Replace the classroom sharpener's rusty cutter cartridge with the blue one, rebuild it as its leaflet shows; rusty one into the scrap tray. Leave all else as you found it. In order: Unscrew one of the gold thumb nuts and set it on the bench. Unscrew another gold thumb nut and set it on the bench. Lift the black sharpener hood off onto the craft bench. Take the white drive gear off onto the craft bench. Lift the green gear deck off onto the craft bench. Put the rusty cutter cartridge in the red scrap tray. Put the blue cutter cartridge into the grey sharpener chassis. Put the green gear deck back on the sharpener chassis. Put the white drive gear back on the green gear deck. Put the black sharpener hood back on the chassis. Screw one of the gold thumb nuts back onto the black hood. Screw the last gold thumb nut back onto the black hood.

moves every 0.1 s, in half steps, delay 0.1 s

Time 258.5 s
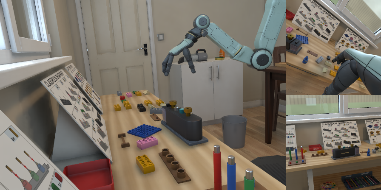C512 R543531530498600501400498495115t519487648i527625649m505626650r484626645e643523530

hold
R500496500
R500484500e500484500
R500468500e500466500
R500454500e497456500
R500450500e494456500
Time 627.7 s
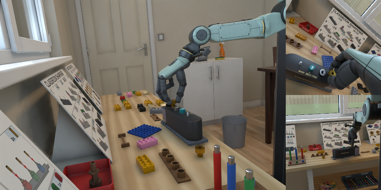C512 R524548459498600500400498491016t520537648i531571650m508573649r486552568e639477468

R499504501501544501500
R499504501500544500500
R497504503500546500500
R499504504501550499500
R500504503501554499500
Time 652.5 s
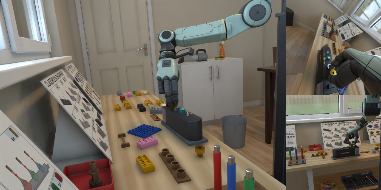C512 R525549459499600498473498404017t520540648i531575650m508577649r487552567e609474473

R497500500500556503500
R497500500501556501500m499485493
R497500500501558501500
R497500500501558501500
R497500500501558501500
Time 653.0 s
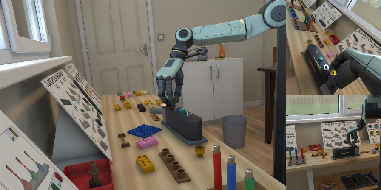C512 R525549459498600498427498432017t519539648i531574650m508577649r487552567e626477469

R497500500501554501500
R499500501501550501500
R497500500501548501500
R497500500501546501500
R497500503501544501500
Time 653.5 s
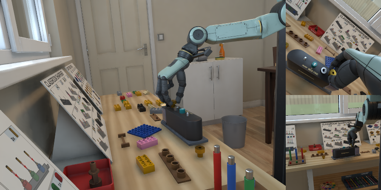C512 R525549459498600499403498476017t519539648i531574650m508576649r487552567e637477467

R497500503503542500500
R496500501503542500500
R497500503501542499500
R497500503500544500500
R497500503503544500500
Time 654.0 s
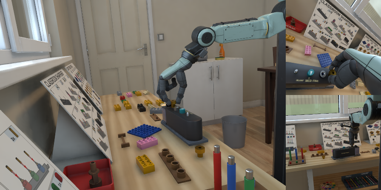C512 R524549459498600500401498516017t519539648i531574650m508576649r487552567e640477468

R497500503503546500500
R497500503501550499500
R497500503501554499500
R497500503501556499500t507535485m499486494
R499500504503558497500
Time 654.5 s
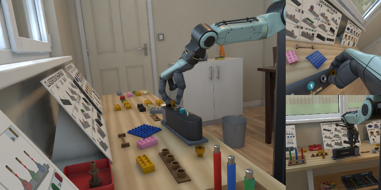C512 R524549459497600501420497560017t518539648i531573650m508576649r487552567e634477468

R499500504503558497500
R499500504500558497500
R499500504500558497500
R499500504501558496500
R499500504501558496500
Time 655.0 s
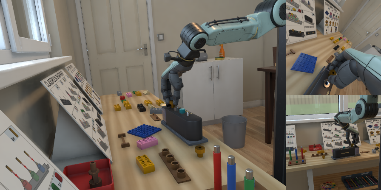C512 R524549459498600502463498593016t519539648i531573650m508576648r487552567e620476463

R499500504501558496500
R500500506501558496500
R500500506500558497500
R501500504500560497500
R501500504501560496500
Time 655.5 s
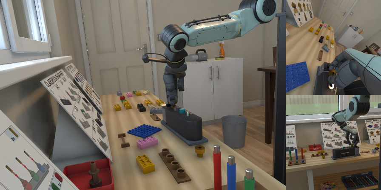C512 R523549459500600502517499598016t518539648i531573650m508576648r487552567e603472457

R501500504501558496500
R501500504500554497500
R501500504500544497500
R503500503500532497500t509535485i496483493
R503500503500516497500
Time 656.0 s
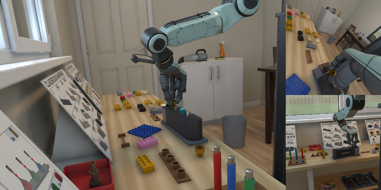C512 R523549460501600502561498579016t518539648i531573650m508576649r487552567e588465454

hold
hold
Rt506525491i498487496m500490496
R503500503499500499500t501507498i500496499m500497499
Rt499500500i500501500m500501500
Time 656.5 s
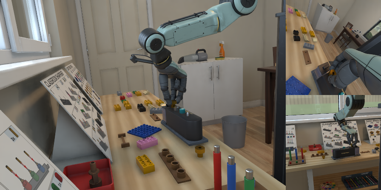C512 R524549460501600502564498576017t519539648i530574650m507576649r487552567e586464454

Rt500499500
Ri499501500m500501500
Ri500501500m500501500
Rt501499499i500503500m500504500
Rt501492500i500508500m500508501r500498504
Rt501490500i500508500m501508501r500498506
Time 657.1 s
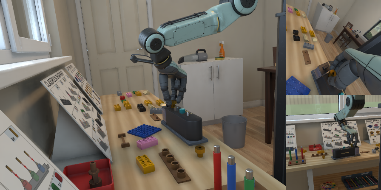C512 R524549460502600501565498576025t519535648i530578650m507580649r487552567e586464455

Rt501493500i501505500r500499506
Rt500498500m501501500r500499507
Rm500499500r500499506
Rm500498500r500499505
hold
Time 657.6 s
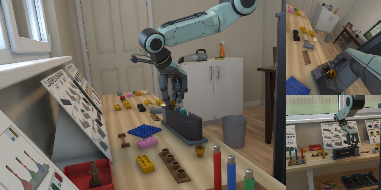C512 R524549460502600501565498576039t519527648i531584650m508586650r487549578e586464455

Rt500501500
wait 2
R500496500
R501492501500498500500
R503494500500482500500
R501498499500462500500
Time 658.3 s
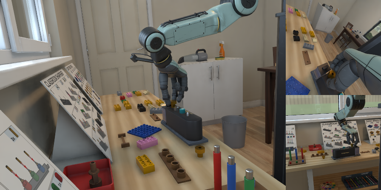C512 R524548460502600501563498578038t519528648i531584650m508585650r487548579e586465455

R501500499500440500500
R500500500500422500500
R500500500501414501500
R500500500501414501500
R503500500500412500500
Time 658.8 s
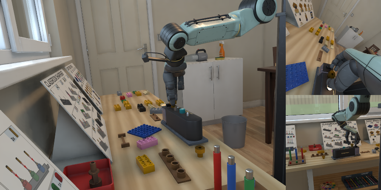C512 R524548460502600502502498600037t519528648i531584650m508585650r487548579e603472457

R501500501499414501500
R500500500500416503500
R500500500500420503500
R501500499500428503500
R500500500499436504500
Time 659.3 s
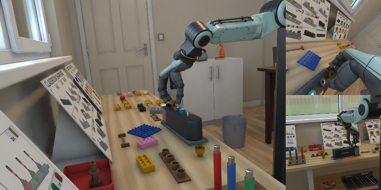C512 R524548460500600503430498572037t519528648i531584650m508585650r487548579e627477465

R500500500497440503500
R500500500499446501500
R500500500499452501500
R500500500499454501500
R500500500499456501500
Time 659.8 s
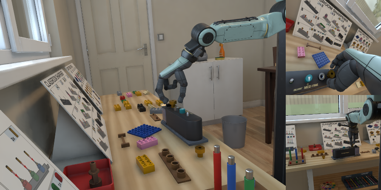C512 R524548459498600502404498526037t519528648i531584650m508585650r487548579e638477468

R500500500499456501500
R500500500500456500500
R499500501500458500500
R499502501500458500500
R500502500500456500500
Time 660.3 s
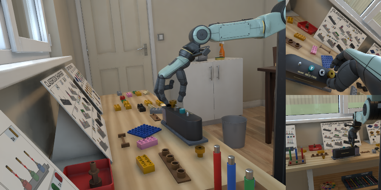C512 R524548459498600501401498485037t519528648i531584650m508585650r487548579e639477468

R500498500499454501500
R500498500497452500500
R500500500499450499500
R499500501501446499500
R499500501501440499500
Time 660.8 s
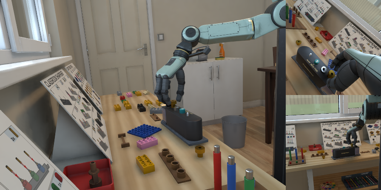C512 R524548459497600499418497443037t519528648i531584650m508585650r487548579e632477468

R501500501500434500500
R501500501499426499500
R500500500500420497500
R499500501500418497500
R499502501500414497500
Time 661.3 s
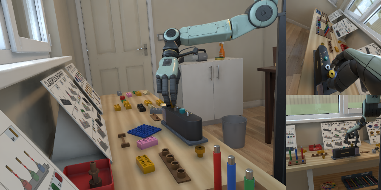C512 R524548459497600498473497404037t519528648i531584650m508585650r487548579e614475472

R499500501501412499500
R500498500501412499500
R501500499503414497500
R500500500503422497500
R501498501501440496500
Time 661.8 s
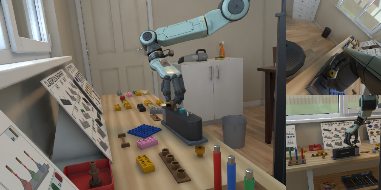C512 R524548459499600497552498415037t519528648i531584650m508585650r487548579e589467474

R501500501503460497500
R500504503501482499500
R500506503
hold
hold
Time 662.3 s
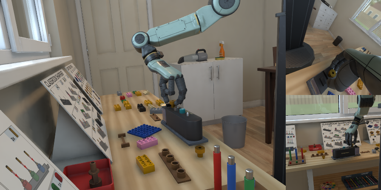C512 R525549460501600497571497430037t519528648i531584650m508585650r487548579e579461472

hold
Rt500502500i500497500m500497500
Rt500504500i500496500m500495500
Ri500496500
Rt500504500i500496500m500495500
Rt500503500i500496500m500495500
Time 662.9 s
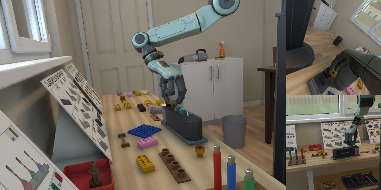C512 R525549460501600497571497430029t520531648i531580650m508580650r487548579e579461472

Rt500503500i500496500m500499500
Rt500503500i500495500m500501500
Rt500504500i500498500
Ri500501500
Rt500499500i499499500m500499500
Rt500508498i499493498m500494498r500500499
Rt501518495i498488497m499490497r500500496
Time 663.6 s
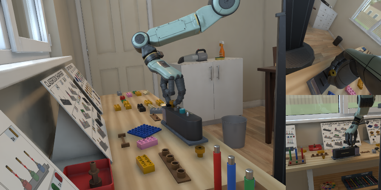C512 R525549460501600497571497430023t520536648i531577650m508579650r487548579e579461472

Rm499491497
Rt502520493i498489496m499490496r500500496
Rt502523491i498487495m500489495r500500497
Rt503526490i498486495m500487494r500500497
Rt503529488i498484494m500485493r500501497
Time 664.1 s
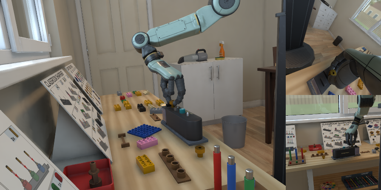C512 R525549460501600497571497430017t520539648i531574649m508577649r487549574e579461472

R499498499500504500500t503533487i497483494m499484493r500501497
R500498500500516500500t503532486r500501497
R500498500501532501500r500501497
R500498497501546501500
R500500497500554500500m500483493r500501498
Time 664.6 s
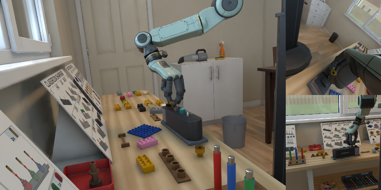C512 R525549460501600498558498419016t521540648i531573650m507577649r487550569e583463473

R499500499499558501500
R499500499499558501500
R499498499499558501500
R499498499501558501500
R499500499501558501500
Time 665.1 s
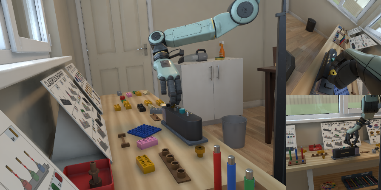C512 R525549460500600497507497400016t521540647i531573650m508577649r487551567e598470474

R499500499500558503500t501531487r500501500
R499500499500558503500
R497500500501556501500
R497500500500556500500
R497500500501558501500
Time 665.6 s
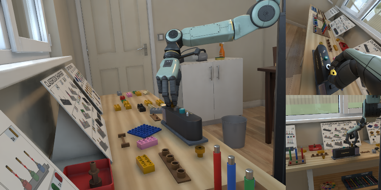C512 R525549459499600498454498411016t520540648i531573649m508577649r487552567e616476471

R497500500501558501500
R499500501501556501500
R497500503501558501500
R496500501501556501500
R496500501501552501500
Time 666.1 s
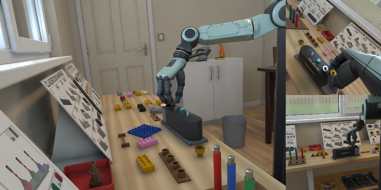C512 R525549458498600499414498449016t520539648i531573649m508577649r487552567e631477468

R496500501501548501500
R496500501501546501500
R497500503503544500500
R496500504503542500500
R496500504501542501500
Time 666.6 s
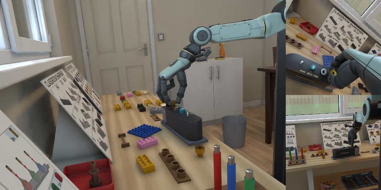C512 R524549458498600500400498491016t520539648i531572649m508577649r487552567e639477468

R497500503501542501500
R499500504501544499500
R497500506501544499500
R497500506503546500500
R499500504504550499500
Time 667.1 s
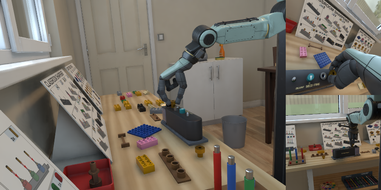C512 R524549458497600500405497532016t520539648i531572649m508576649r487552567e639477468

R499500504503554497500
R499500504501556499500
R499500504501558499500
R500500506501558496500
R500500506501558496500
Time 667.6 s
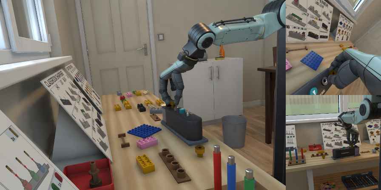C512 R523549458498600501434497575016t520539648i531571649m508576649r487552567e629477466

R501500504503558497500
R501500504503558497500
R501500504500558497500
R501500504500558497500
R501500504501558496500
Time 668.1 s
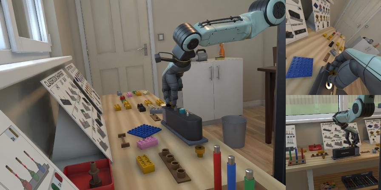C512 R523549459499600502484498599016t519539648i531571649m508577649r487552567e614475460

R501500504501558496500
R503500503500558497500
R503500503500558497500
R503500503500558497500
R504500501500556497500
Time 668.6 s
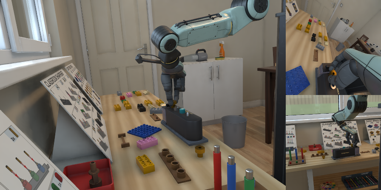C512 R523549460501600502538498592015t519539648i531571649m508577649r487552567e596469455

R504500501499544499500t502533486i497487495
R504500501499532499500
hold
R504500499499504499500
hold
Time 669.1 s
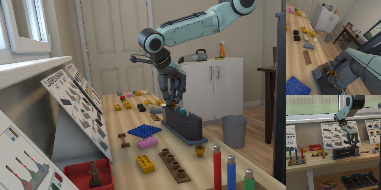C512 R523549460502600501565498576016t519539648i530571649m508577649r487552567e585464454

hold
Rt501517495i499493498m500491497
Rt501500500i500500501m500499500
Rt500499500i500501500m500501500
hold
Rt499501499i499501499m500501499
Rt499500500m500501500
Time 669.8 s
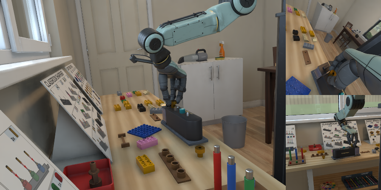C512 R523549460502600501565498576020t520536648i531573650m508578650r487552567e585464455

Rt499496500i500505500m500505500r500500501
Rt499491500i500511500m500508500r500498505
Rt499490500i500512500r500499506
Rt500495500i500506500m500502500r500499506
Rr500499506
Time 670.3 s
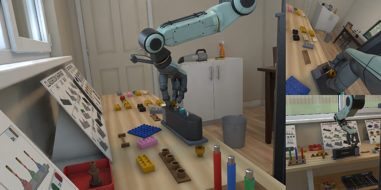C512 R524549460502600501565498576040t519527648i530585649m508586649r487551573e585464455

Rt501501501i500499501r500498505
Rr500499504
Rr500499502
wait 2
R501496501
R503492500500498500500
